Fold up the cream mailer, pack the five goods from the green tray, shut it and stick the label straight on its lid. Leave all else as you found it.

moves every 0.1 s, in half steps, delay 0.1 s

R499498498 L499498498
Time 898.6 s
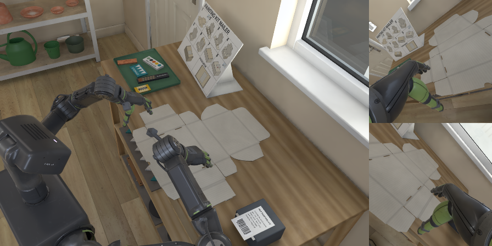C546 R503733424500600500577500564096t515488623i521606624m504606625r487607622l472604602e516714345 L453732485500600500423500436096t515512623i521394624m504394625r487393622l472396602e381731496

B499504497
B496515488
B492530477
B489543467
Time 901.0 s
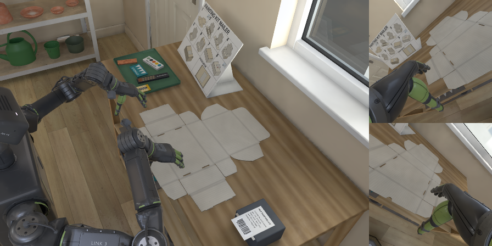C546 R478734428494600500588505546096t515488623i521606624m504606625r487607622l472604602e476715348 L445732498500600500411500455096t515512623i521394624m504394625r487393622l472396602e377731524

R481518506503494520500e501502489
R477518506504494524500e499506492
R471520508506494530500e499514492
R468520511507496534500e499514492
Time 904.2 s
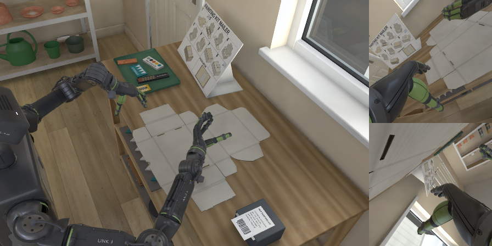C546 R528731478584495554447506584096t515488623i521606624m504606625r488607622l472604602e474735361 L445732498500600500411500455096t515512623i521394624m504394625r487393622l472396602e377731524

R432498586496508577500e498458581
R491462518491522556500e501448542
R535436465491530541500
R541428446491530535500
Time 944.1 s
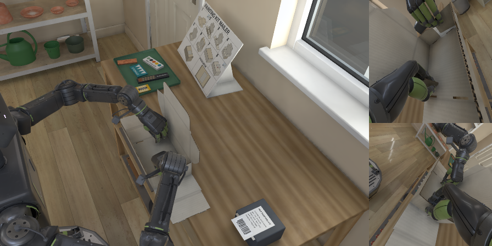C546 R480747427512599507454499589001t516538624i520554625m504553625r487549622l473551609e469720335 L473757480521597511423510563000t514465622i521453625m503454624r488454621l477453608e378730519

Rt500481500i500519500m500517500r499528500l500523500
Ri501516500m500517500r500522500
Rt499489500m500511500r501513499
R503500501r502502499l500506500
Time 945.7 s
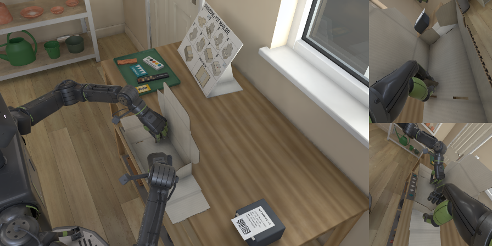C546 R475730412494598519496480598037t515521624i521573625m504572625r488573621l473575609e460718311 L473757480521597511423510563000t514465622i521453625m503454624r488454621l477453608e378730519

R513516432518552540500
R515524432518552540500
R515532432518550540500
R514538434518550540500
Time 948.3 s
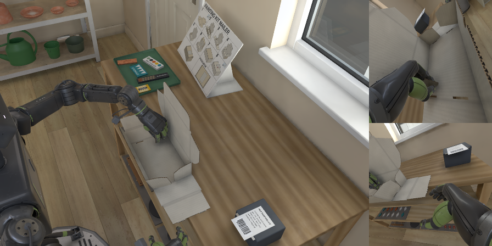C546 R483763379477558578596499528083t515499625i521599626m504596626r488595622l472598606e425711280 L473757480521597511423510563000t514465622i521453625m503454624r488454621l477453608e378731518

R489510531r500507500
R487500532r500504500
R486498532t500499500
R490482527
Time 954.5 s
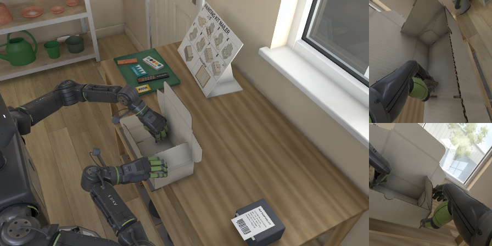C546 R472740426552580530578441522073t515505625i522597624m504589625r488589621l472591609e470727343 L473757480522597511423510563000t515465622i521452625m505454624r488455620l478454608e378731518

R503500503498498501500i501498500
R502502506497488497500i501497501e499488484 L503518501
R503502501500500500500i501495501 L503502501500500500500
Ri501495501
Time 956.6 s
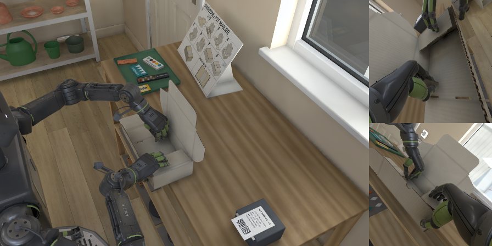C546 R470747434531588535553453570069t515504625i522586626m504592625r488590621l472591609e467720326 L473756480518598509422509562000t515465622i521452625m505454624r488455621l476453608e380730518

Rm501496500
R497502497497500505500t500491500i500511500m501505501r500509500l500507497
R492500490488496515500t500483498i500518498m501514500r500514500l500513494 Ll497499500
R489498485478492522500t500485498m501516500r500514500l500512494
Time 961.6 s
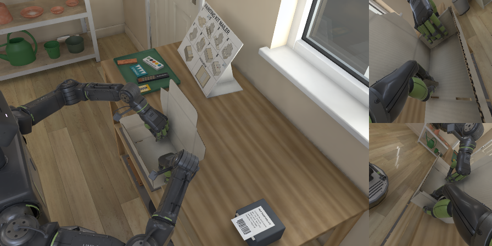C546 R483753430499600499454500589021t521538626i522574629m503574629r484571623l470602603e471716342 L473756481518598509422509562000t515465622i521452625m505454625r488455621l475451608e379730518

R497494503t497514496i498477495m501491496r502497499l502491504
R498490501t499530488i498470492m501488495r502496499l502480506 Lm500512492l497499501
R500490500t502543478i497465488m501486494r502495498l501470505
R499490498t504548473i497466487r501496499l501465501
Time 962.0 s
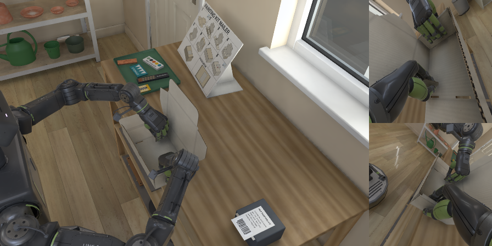C546 R483752430499600499454500589017t519534626i523565629m504566626r487566622l472588609e471715342 L473756480518598509422509562000t515465622i521452625m505454624r488455620l474450609e380730518

R498490501t503547474i496470488r501495499l500472499
R497490505t503540476i496476490m500495498 L498504494499502503500r501502499l497501500
R497490505t502538478m500494498
R499490504r500498500l502496499
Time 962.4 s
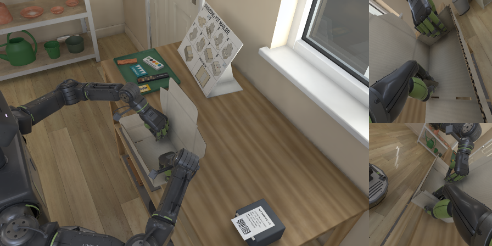C546 R483752430499600499454500589003t520541625i522558627m504560624r488561621l471559610e471715342 L473755481518598509422509562000t515465622i521452625m505454624r488456620l474451609e380730518

R501490504
R501490502
R499490503t504538478r500497499
R499488503
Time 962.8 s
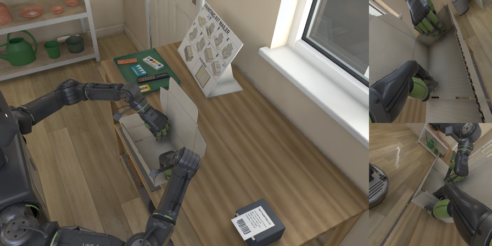C546 R484751430499600499453500588003t519541625i521559627m504560624r488561621l471560610e471715342 L473755481518598509422508562000t515465622i521452625m505455624r489456620l473452609e380729518

R501488502 Lr500501499l498500500
R501488502
R500486500
R500486500
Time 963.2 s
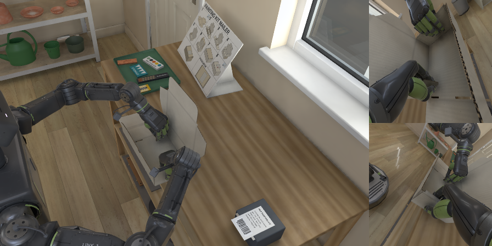C546 R484749430499600499453501588003t519541625i521559627m504560624r488561621l471560610e471714343 L473755481518598509422508562000t515465622i521452625m505455624r488456620l473452609e380729518

Rt504539477r500497499
hold
L496508495
Rt504538478i498476490m501494497r500496499
Lt503470486r500501500l499500500
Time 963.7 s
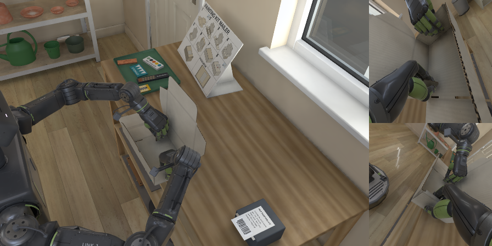C546 R484749430499600499453500588003t519541625i522559628m504560624r487560621l471560610e471714343 L473755481518598509422509562000t515465622i521452625m505454624r488455620l473452609e380729518

R498498501
R498506501
R499514498
R499518498
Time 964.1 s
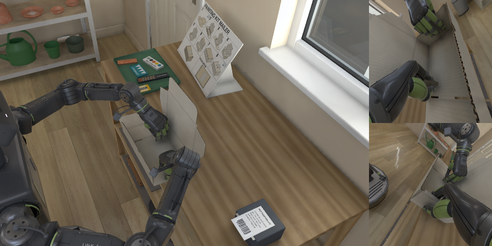C546 R484750430499600499454500589003t522541625i528558627m505559624r487559621l473559610e471715342 L473755480518598509422508563000t515465622i521452625m505454624r488455620l474452609e380730518

R498518501t501538478r501496499
R498518501
R496520501
R497524503i492476490
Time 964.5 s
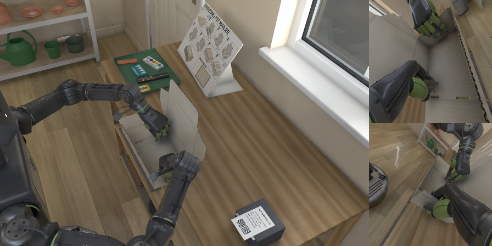C546 R484754430500600500454500589003t523540625i528557627m505559623r488559621l474558609e471717341 L473756480518598509422508563000t515465622i521452625m505454624r488455620l473452609e380730518

R497532503
R499540503t499539478i493474488
R501544502i498473487
hold
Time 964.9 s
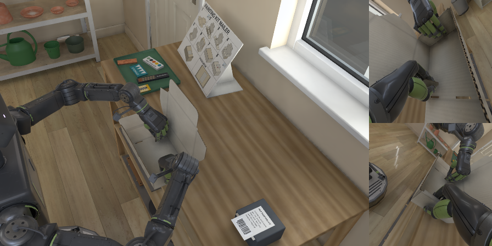C546 R483754429500600501453499588003t521540625i521557627m505558623r488558621l473558609e470718341 L473755480518598509422508563000t515465622i521453625m505454624r488455621l473452609e380730518

hold
R503540501
Ll501500500
R503536501t499522491i498486495m500498499r500499500l500499500
R503532501t499500500i500499500m500499500r500499500l499500500
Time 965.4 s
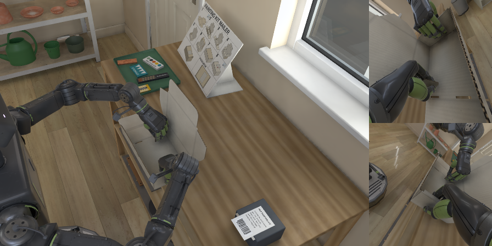C546 R483755430500600501453499588003t521539625i522557627m505558623r488558621l473558609e470718341 L473755480518598509422508563000t515465622i521453625m505454624r488455620l474452609e380730518

R503524501t500498500i500502500m500502500r500502500l500502500
R503512501498500501500t500496500i501504500m500505501r500504500l500503500
R500492500t499489499i500513499m500512501r500509500l499511500
R497486499502500499500t496479499i500521498m500521502r500516501l498517500e502486499
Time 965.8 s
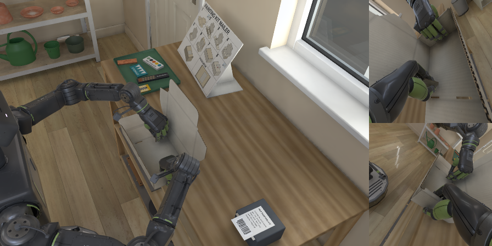C546 R484756430499600500453500588014t521534625i522562627m505563623r488562621l473562610e471718342 L473756480517598509422508562000t515465622i521452625m505454624r488455620l475453608e380730518

R497484497t495482499i499516498m500515502r500512501l500515500e501488496 Le500500500
R497482497t496490499i499507499m499506501r500508500l501510500
R497468499t498499500m499498500
R497448499
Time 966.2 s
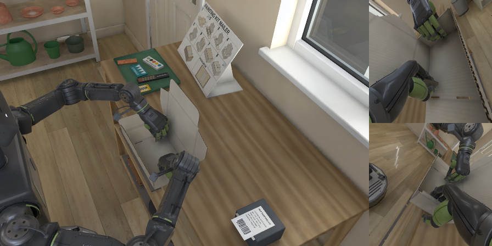C546 R484752430499600501453499588044t516517624i521576625m504576625r488575621l473577610e471716341 L473756480517598509422508563000t515465622i521452625m505454624r488455620l474452608e380729518

R502428499t499501500i500499500
R508434497
R519452494
R533474485498500501500
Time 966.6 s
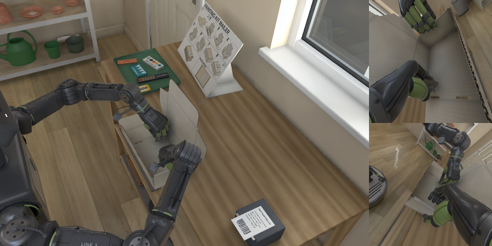C546 R486739429500600501453499588042t515518624i521575625m504575625r488575621l473578610e471710343 L473756480517598509422508563000t515465622i521452625m505454624r488455620l474452608e380729518

R530496483
R516512490e499498498
R505520496
R501520497
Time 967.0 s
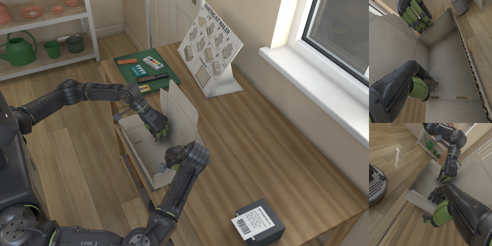C546 R490740427499600500453499588042t515518624i521575625m504575625r488575621l473578610e471710344 L473756480517598509422508563000t515465622i521452625m505454624r488455620l474452608e380729518

R503524497m500500501
R503532497
R504536494496500499500i500499500
Rm500499501
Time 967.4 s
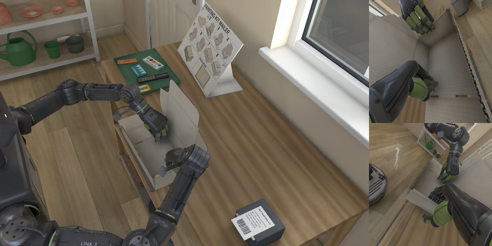C546 R490744427499600501453499588043t515518624i521576625m504576625r488576621l473578610e471712343 L473756480517598509423508563000t515465622i521452625m505454624r488455621l474452608e380730518

R499494498r500499501
R499478498i500498500
R499468498m501498500r499499500
R497466499i500497500m501498499
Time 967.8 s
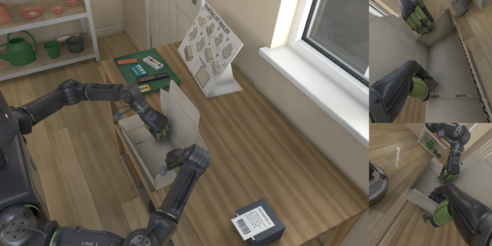C546 R491743427500600500453500588043t515518624i521576625m504577626r488577622l473578610e471712344 L473756480517598509423508563000t515465622i521452625m505454624r488455621l474452608e380730518

R498474501
R498486501i500499500m500499499
Ri500501500r501500500
hold
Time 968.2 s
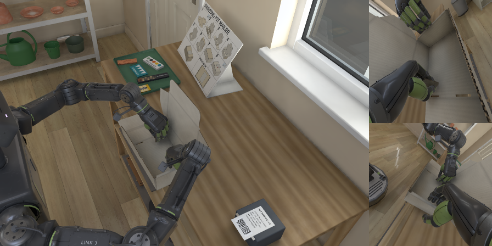C546 R491739427500600500453500588041t515518624i521574625m504575625r488576621l473578610e471709345 L473756480517598509423508563000t515465622i521452625m505454624r488455621l474452608e380730518

hold
R499478503500506500500t500488500i500513500m500512500r500512500l500511499 Lm501513491l499500500
R496460508500516500500t500482500i500519500m500519500r500517500l500517497
R491464516500534500500r500516500
R487480523500548500500r500509500e495478479
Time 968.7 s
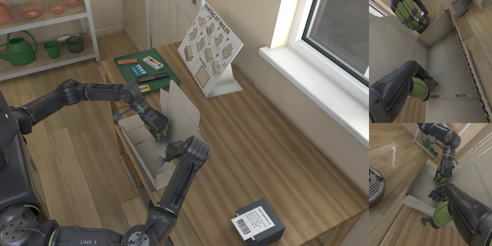C546 R490734428499600500461500592067t515506624i521589626m504588626r488588622l473591608e471707345 L473756480517598509423508563000t515465622i521452625m504454624r488455621l473452608e380729518

R484490529500554500500
R485490530500556500500
R487494530500558500500
R487496532501556497500
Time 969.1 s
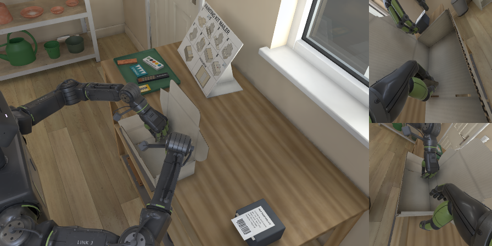C546 R488731435499600499501501600078t515500624i521593625m504593625r488594622l473595607e470703341 L473756480517598509423508563000t515465622i521452625m504454624r488455621l473452609e380729518

R487498530501556497500
R488504527500556500500e495468516
R489512525501556502500
R489520523502556499500
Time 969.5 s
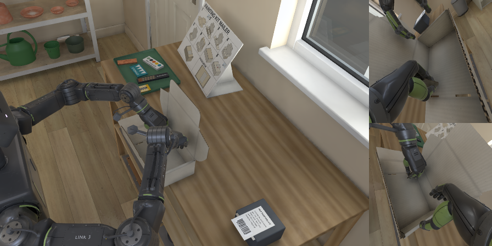C546 R485733441500600500547501588078t515500624i521593625m504593625r488594622l473595607e469695344 L473756480517598509423508563000t515465622i521453625m504454624r488455621l473452609e380730518

R486530522500558500500
R486538520500558500500
R486550515500554500500
R489560512500548500500
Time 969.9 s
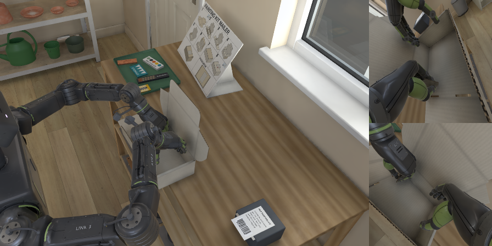C546 R483740445500600500576500565078t515500624i521593625m504593625r488594622l473595607e468693351 L473756480517598509423508563000t515465622i521452625m504454624r488455621l473452609e380730518

R492566509500532500500e503516535
R495566504500514500500e504522520
R497554499e504522507
R497544497
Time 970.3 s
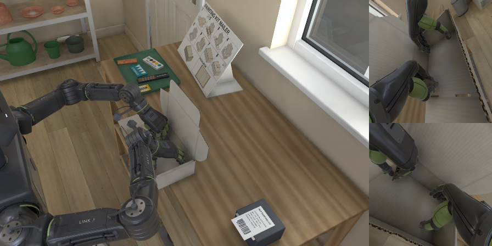C546 R482754447500600500587500549078t515500624i521593625m504593625r488594622l473595607e469697358 L473756480517598509423508563000t515465622i521452625m504454624r488455621l473452609e380729518

R497536499
R497530499
R495526497m500501501
hold
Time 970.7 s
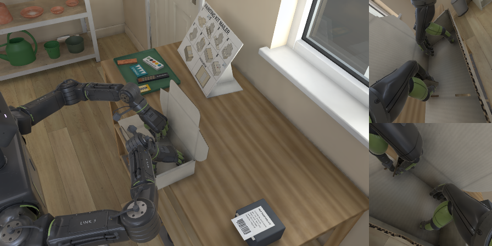C546 R482758447501600501587499549078t514500624i521594625m504592624r488594622l473595607e470700358 L473756480517598509423508563000t515465622i521453625m504454624r488455621l473452609e380730518

Rm500502502
Rt501501501 Lt502470485i498519490m502514490
L500500500t500477491i499515493m502511493
L501488502t500492498i499505498m501504498r500501500
Rm501503502 L499468503499500503500t500501500i500499500m500499500r500499500l500499500
Rt502501500 L492434503t501503500i501497501m500497500r500497500l500497500
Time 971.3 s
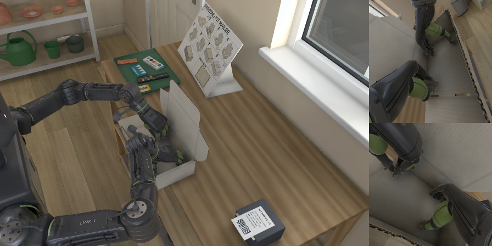C546 R482758447501600501587499549078t514500624i521594625m504592625r488594622l473595607e470700358 L473755480517598509423508563000t514465622i519452625m504454625r488454621l473452609e380729518

L487406504497496499500t500504499i501491502m499495500r500497499l499495500
Rm501505501 L478420516493478498500t500516501i500479501m499477500r500478500l498478501
L474448530486460496500t500531501i500468500m500470501r500461499l498470502
Rt502502501 L475474538482452496500t500525501i500474499m500468500r500469501l499472502
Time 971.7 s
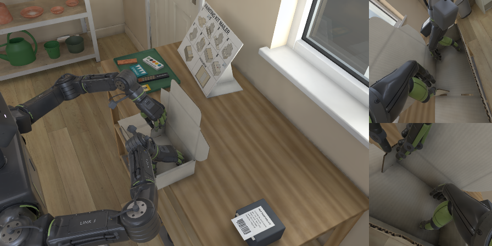C546 R482758447501600501587499549078t515500624i521594625m504592625r488594622l473595607e470700358 L470740482517598507418510557012t515472623i521444626m503446625r487448621l472445609e379723519

L477492537482448496500t500511500i501481499m501481500r501485500l501480499e450500521
Rm501505502 L478502535482446498500t500499500r500495500l501490498e453502518
L477504533482446496500r500497500e453500518
Rt503501500 L475504534482448496500t500498500i500499500e458502514
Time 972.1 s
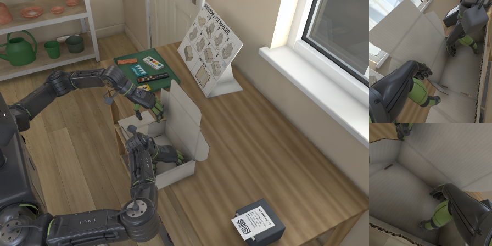C546 R482758447501600501587499549077t514500625i521594625m504592625r488594622l473595607e470700358 L464736489519598500404518520063t515494624i521416625m504415625r488417622l472414610e369723524

L475502532482448496500
R497528497 L477502533482446496500
L479506530484450497500
Rm501505501 L487502519491470497500
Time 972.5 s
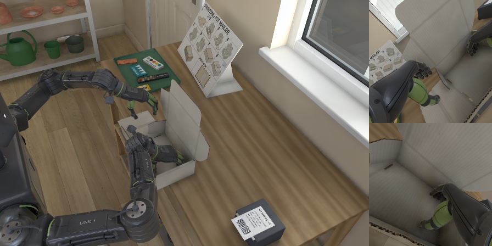C546 R482758447501600501587499549077t515501624i521594625m504593625r488594622l473595607e470700358 L458737496524597495405522478062t515492624i521415625m504415625r488414622l472412609e360723526

L497500505496490499500
Rm501506501
L504500499501500502500
Rt503500500
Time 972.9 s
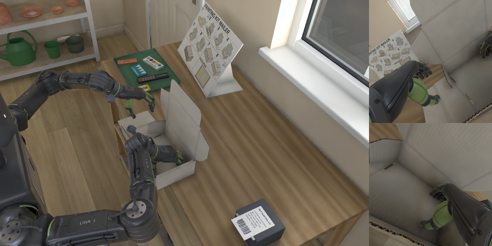C546 R481758447501600501587499549077t515501624i521594625m504593625r488594622l473595607e470700358 L457737499526596494409522465062t515492624i521415625m504415625r488414622l472412609e359724527

hold
L502504499
L499526492
L498552482502500499500
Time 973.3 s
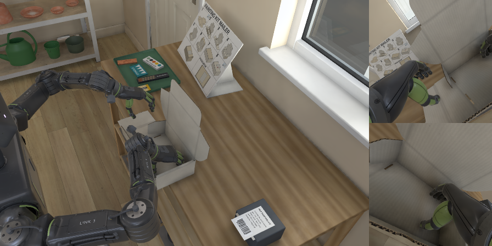C546 R481758447501600501587499549077t515501624i521594625m504593625r488594622l473595607e470700358 L457738499525597494409522465062t515492624i521415625m504415625r488414622l472412609e359724527

L501560477504500501500
Rt504499501 L507552470508500504500
L514528449515500508500
Rm500506501 L523506429520500510500
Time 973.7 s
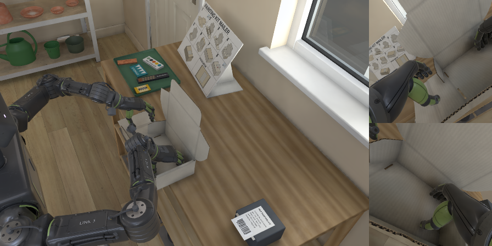C546 R481758447501600501587499549077t515501624i521594625m504593625r488594622l473595607e470700358 L457750493524597499409522465062t515492624i521415625m504415625r488414622l472412609e363729525

Rt504499500 L542498431513500508500
L559502442e583496464
Rt501502500i500497500m500501500 L570504464e567494467
Rt501509501i500494501m500498500 L570504483
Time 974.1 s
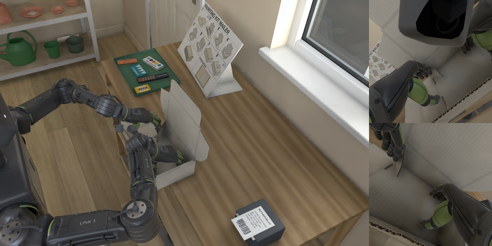C546 R482758447501600501587499549077t515501625i521593625m504593625r488594622l473595607e470700358 L466750479519598507408520467062t515492624i521415625m504415625r488414622l472412609e381729517

Rt501513501i500493501m500497500 L545502495m500499500
Rt500509500i500497500 L513496500
Rt500505500i500499500m501498500 L469470502m501495500
Rt500502500i501500500 L436440505m501494500
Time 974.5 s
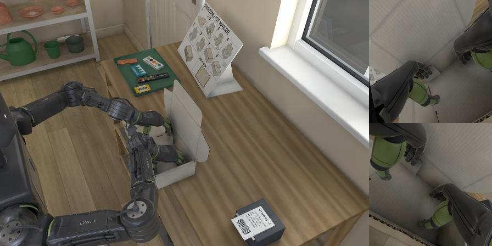C546 R482758447500600501587500549074t515503625i520590626m503593625r488594622l473595607e470700358 L473750478519598506408520467061t515492624i521415625m504417625r488414622l472412609e384728516

Rm501499501 L432424512501498502500
Rt500501500i500501500 L439428518498498507500m499500500
L428456524494494515500m499501500
Rt499500500i500502500m500500501 L412488527491490522500m500502500
